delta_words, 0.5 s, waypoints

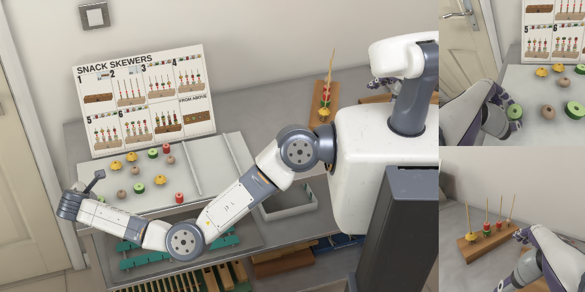R 497 1108 1365, -48 88 -2, -30 -14 94, 96, tips 15 -12 123, 21 106 124, 4 106 125, -13 107 122, -28 104 102. L -375 1234 1053, 38 86 34, 67 0 -74, 17, tips 15 -24 124, 15 -68 125, 6 -44 69, -10 -40 62, -21 -39 55. Base. Camera 1261, -1 69 72, 100 1 0

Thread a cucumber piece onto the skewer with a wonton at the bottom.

L right 7 up 43 away 7 tipaway 0 close 15t500491498i500507499m500500496r500499497l500499498 B500500500
